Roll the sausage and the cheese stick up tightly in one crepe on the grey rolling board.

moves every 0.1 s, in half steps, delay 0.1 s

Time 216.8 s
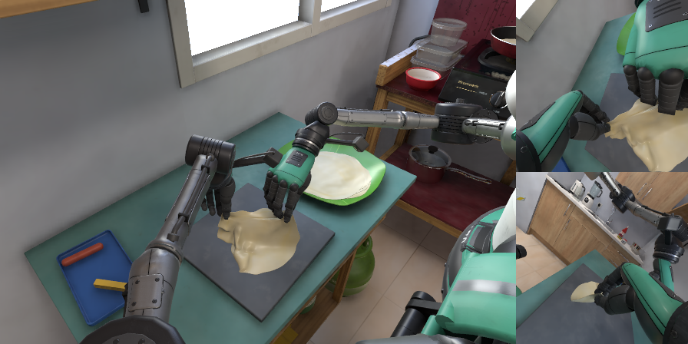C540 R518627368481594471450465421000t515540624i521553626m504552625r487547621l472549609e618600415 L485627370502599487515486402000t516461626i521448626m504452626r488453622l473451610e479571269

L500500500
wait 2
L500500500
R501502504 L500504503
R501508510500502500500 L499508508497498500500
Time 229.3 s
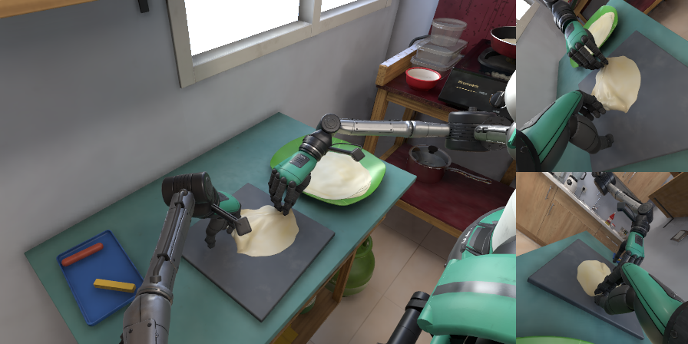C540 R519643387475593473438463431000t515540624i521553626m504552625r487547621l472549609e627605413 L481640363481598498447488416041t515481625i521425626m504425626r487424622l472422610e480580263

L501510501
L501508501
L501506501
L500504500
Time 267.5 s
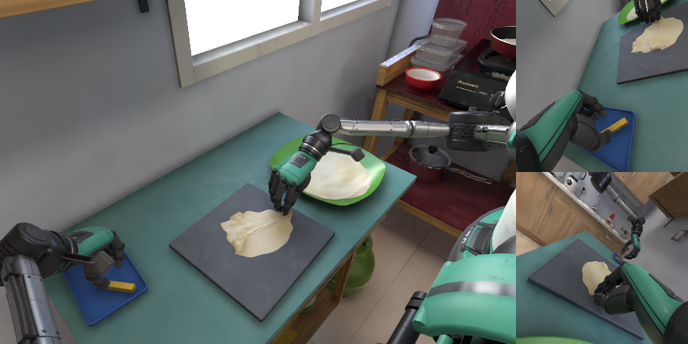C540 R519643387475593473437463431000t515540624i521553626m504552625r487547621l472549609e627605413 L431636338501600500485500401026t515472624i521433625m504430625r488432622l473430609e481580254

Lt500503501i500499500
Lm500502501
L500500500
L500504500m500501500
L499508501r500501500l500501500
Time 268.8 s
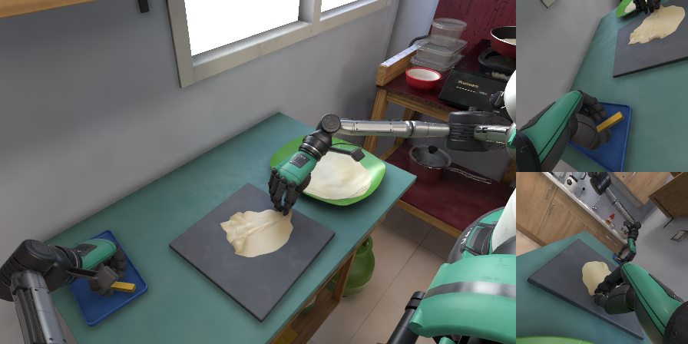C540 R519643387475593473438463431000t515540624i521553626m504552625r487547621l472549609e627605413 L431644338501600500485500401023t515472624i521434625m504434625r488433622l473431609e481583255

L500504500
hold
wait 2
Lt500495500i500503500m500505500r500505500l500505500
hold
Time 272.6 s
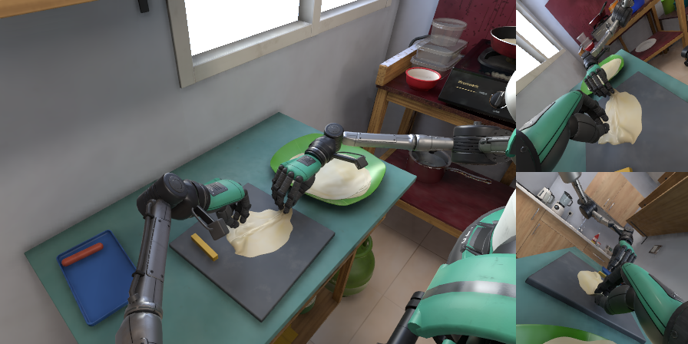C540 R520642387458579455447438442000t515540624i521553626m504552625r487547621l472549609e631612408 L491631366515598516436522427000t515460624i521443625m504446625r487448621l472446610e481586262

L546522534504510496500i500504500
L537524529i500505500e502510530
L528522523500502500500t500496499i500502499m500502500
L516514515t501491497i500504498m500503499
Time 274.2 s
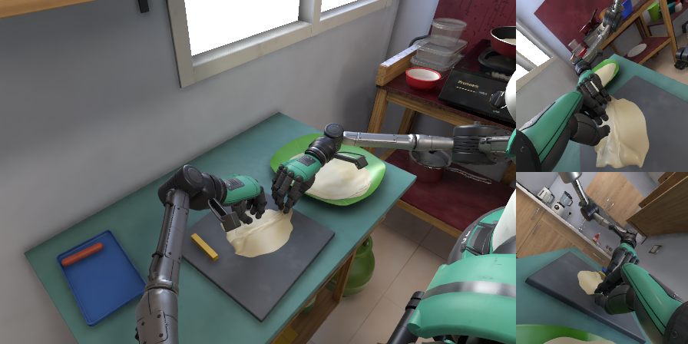C540 R520642387458579455447438442000t515540624i521553626m504552625r487547621l472549609e631612409 L498634372516598515428522434008t515464624i521441625m504441625r487441622l472439610e482588269

L454494479491498508500t500507500i500494500m500493500r500494500l500493500e496480496
L454498479491498511500t500502500i500498500m500498500r500498500l500497500
L452500479491498511500t500507500i500493500m500494500r500493500l500493500
L450502477490498509500t500502500i500498500m500499500r500498500l500498500
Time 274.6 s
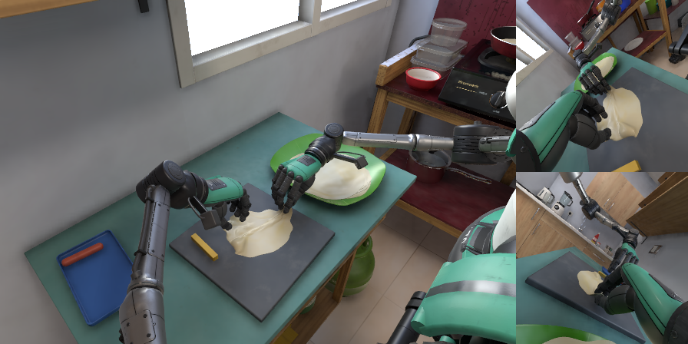C540 R520642387458579455447438442000t515540624i521553626m504552625r487547621l472549609e631611408 L488632367510599509428513432020t515471624i521436626m504435625r487435622l472433610e481584268

L449500479490498509500t500507500i500494500m500494500r500494500l500494500
L452500479491500511500t500502500i500498500m500498500r500498500l500498500
L463500482494500508500t500507500i500493500m500493500r500494500l500493499
L472498487496498504500t500511500i500490500m500489500r500490500l500490499
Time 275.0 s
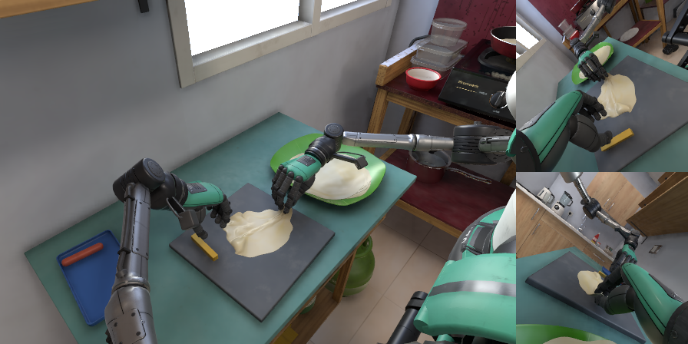C540 R520642387458579455447438442000t515540624i521553626m504552625r487547621l472549609e631611408 L478633363504600503428505431030t515476624i521431626m504431625r487430622l472428610e481582268

L486498494497500503500t500515500i500485500m500485500r500485500l500485500
Lt500517500i500484500m500484500r500483500l500485499
L500500500t500516500i500484500m500485500r500484500l500487497
Lm500490500
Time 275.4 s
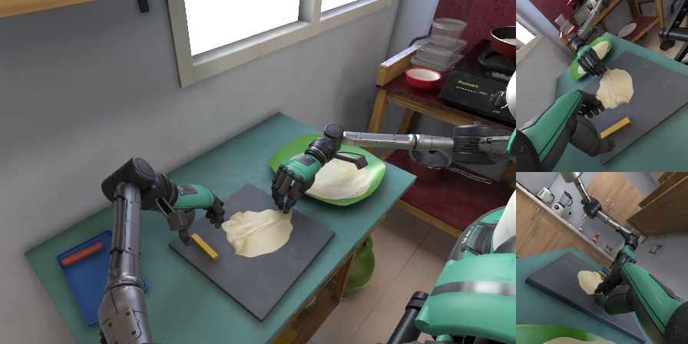C540 R520642387458579455447438442000t515540624i521553626m504552625r487547621l472549609e631611408 L473633361500600500428500431062t515491624i521414626m504414625r487413622l472410609e480582268

hold
hold
Lt500502500i500498500m500499500r500501500
Lt500504500i501495500m501496500r500519497l500506502
Lt500507499i502493499m502493500r501544482l504534500
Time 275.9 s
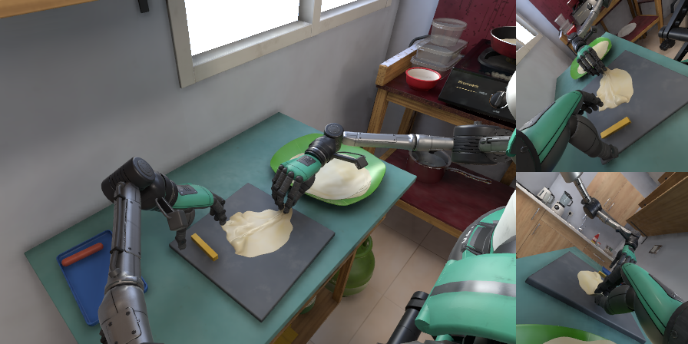C540 R520642387458579455447439442000t515540624i521553626m504552625r487547621l472549609e631611408 L473633361500600500428500431083t515502624i521404626m504404625r487404622l473405607e480582268

Lt501508499i502493499m502491500r502550458l507554480
Lr502531453l505544455
Lr501511470l501517457
Ll500501477
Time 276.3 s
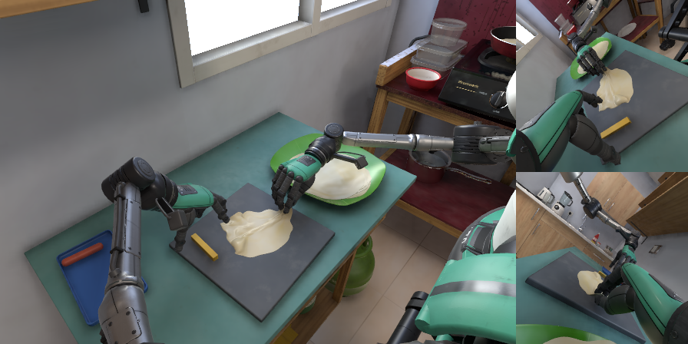C540 R520642387458579455447438442000t515540624i521553626m504552625r487547621l472549609e631611408 L473633361500600500428500431096t515512623i523395625m506395625r489459581l479461585e480582268

Lr501500498l500499492
Lt500498501i500501500m500502500r501500498l500499497
Lr500500498l500499497
L500500500t499496501i500501500r500500496
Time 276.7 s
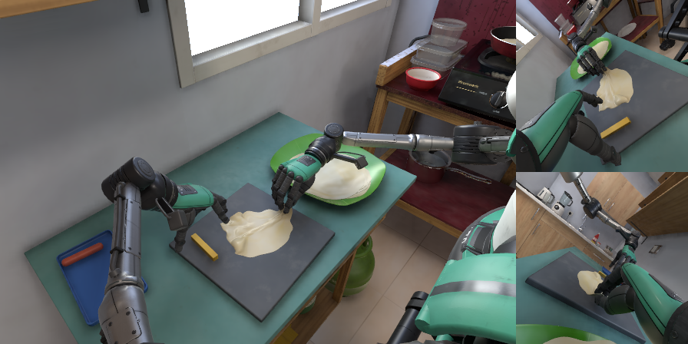C540 R520642387458579455447438442000t515540624i521553626m504552625r487547621l472549609e631611408 L473633361500600500428500431096t516512623i523397625m506395625r490460570l478461561e480582268

Lt500494501i501501499m500505500
L500502500t500494501i501502499m500507500
L500504500i500505499m500510500
L501506499t500495500m501506500
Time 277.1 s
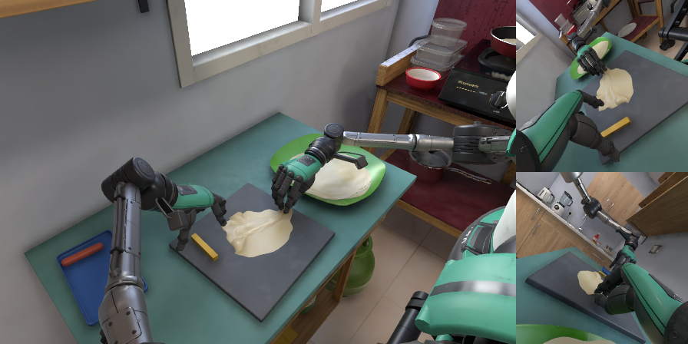C540 R520642387458579455447438442000t515540624i521553626m504552625r487547621l472549609e631611408 L473633361500600500428500431089t515506624i524403627m506400625r490460566l478461559e480582268

L501506499t500492500i500508499m501509500
L499508499i500509500m500507500
L499512499t500494499i500510500m500510500
L500514500t500491500i500510500m500512500
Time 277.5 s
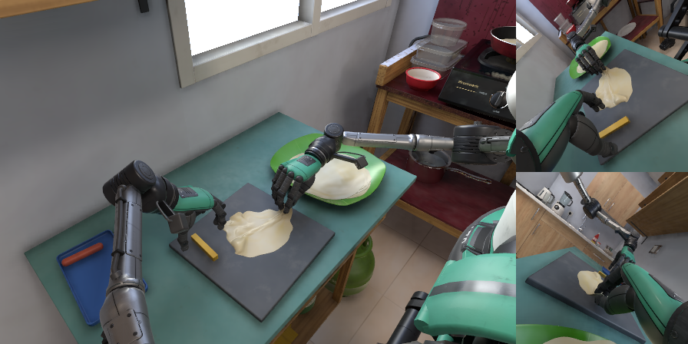C540 R520642387458579455447438442000t515540624i521553626m504552625r487547621l472549609e631611408 L473635361500600500428500431070t515497625i523413626m507411625r490460566l478461559e481583268

L500514500t500490500i500510500m500512500e500498500
L501516499t500490500i500505500m500511500
L501520499t500491500i500506500m500505500
L501526499t500490500i500506500m500505500
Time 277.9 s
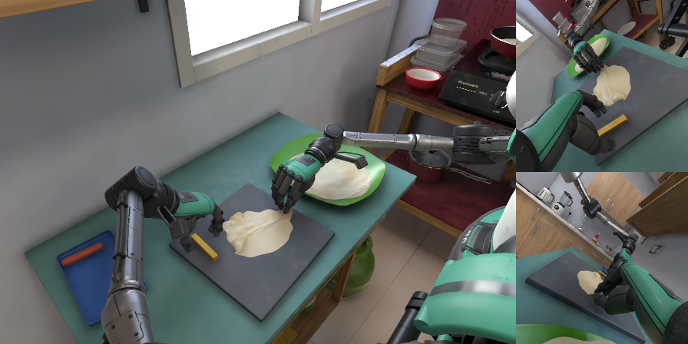C540 R520642387458579455447438442000t515540624i521553626m504552625r487547621l472549609e631611408 L473638361500600500428500431046t515486625i523425626m506426625r490460566l478461559e481583268

L500526500t499489500i500506500m500505500
L500520500t499495500i500506500m500505500
L500510500t500495500m500504500
Lt501495499i500504499m500503499r500500499
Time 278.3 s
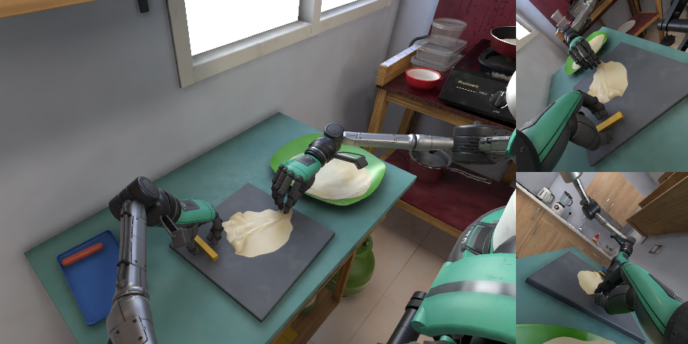C540 R520642387458579455447439442000t515540624i521553626m504552625r487547621l472549609e631611408 L473643360500600500428500431029t515475625i523431626m506431626r490460566l478461559e481585269

Lt500498500i500501500m500501500r500499500
hold
L500498500500498500500t500503500i500497500m500498500
L500488500500494500500
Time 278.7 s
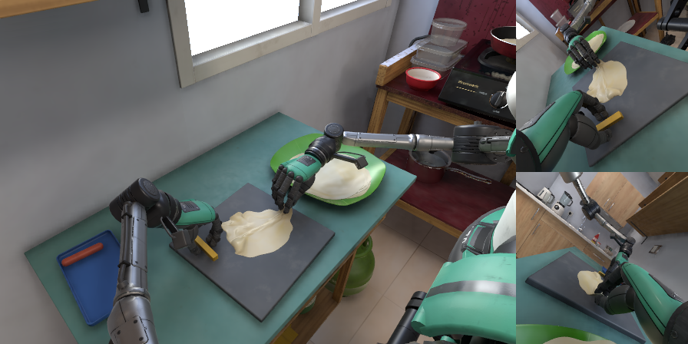C540 R520642387458579455447438442000t515540624i521553626m504552625r487547621l472549609e631611408 L473644361500600500428500431023t515472625i523435626m506434625r490459566l478461559e481585269

L500476500500490500500r500501500
L501470499500484500500t500503500i500496500m500496500
L500474500500478500500t500502500i500498500m500497500
L500482500500474500500t500505500i500495500m500494500
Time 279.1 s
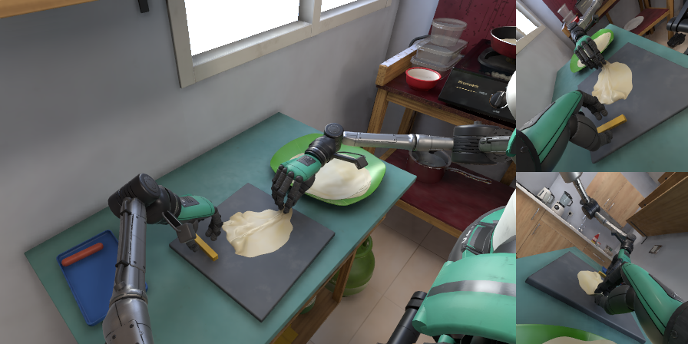C540 R520642387458579455447438442000t515540624i521553626m504552625r487547621l472549609e631611408 L473639360500600500435500424030t515475625i523431625m506431625r490460566l478461559e481584266

L500490500500472500500t500502500i500498500m500498500
L501494501500472500500t500506500i500494500m500494500
L500496500500472500500t500502500i500498500m500499500e499488477
L501496499500472500500t500507500i500494500m500494500
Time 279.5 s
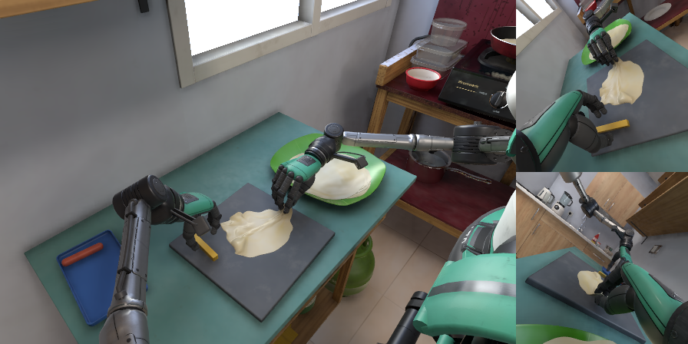C540 R520642387458579455447438442000t515540624i521553626m504552625r487547621l472549609e631611408 L473637361500600500452500412040t515480625i523426625m506425625r490460566l478461559e481582262

L501494499500470500500t500502500i500498500m500499500
L500494500501470501500t500507500i500494500m500494500
L500498500500472500500t500502500i500498500m500498500
L500498500500472500500t500507500i500494500m500493500
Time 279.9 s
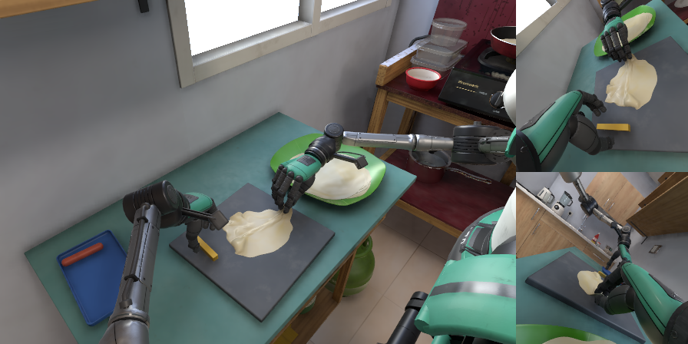C540 R520642387458579455447438442000t515540624i521553626m504552625r487547621l472549609e631612409 L473636360500600500470500405047t515484625i523422625m507422625r490460566l478461559e481580257

L499498501500472500500t500502500i500498500m500498500
L500498500500472500500t500506500i500494500m500494500
L500498500500472500500t500502500i500498500m500498500
L501500499501470501500t500507500i500493500m500493500
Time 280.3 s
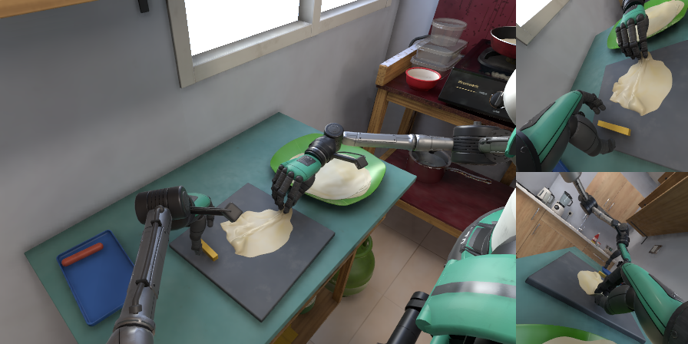C540 R520642387458579455447438442000t515540624i521553626m504552625r487547621l472549609e631612409 L473636360500600500493500400060t515491625i524415626m507415625r490460566l478461559e481579255

L501500499501470501500t500503500i500497500m500498500
L500500500500472500500t500507500i500493500m500493500e502490496
L497500500500472500500t500503500i500497500m500497500
L500500500500472500500t500506500i500495500m500494500
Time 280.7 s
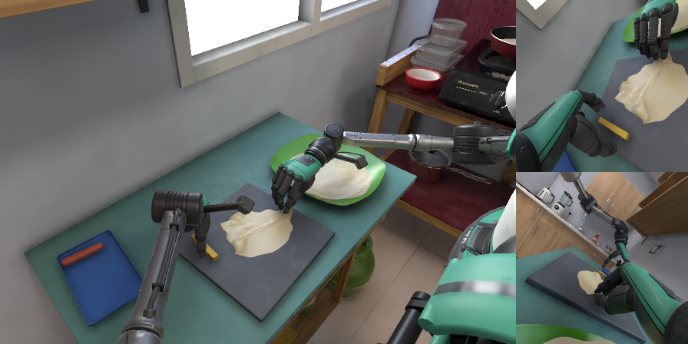C540 R520642387458579455447438442000t515540624i521553626m504552625r487547621l472549609e631612408 L473636360500600500515500401073t515497625i524409626m507409625r490460566l478461559e481578253

L501506499500470500500m500497500
L500502500500470500500t500505500i500496500m500496500
L500502500500472500500i500496500m500497500
L503502500500472500500t500503500i500496500m500496500
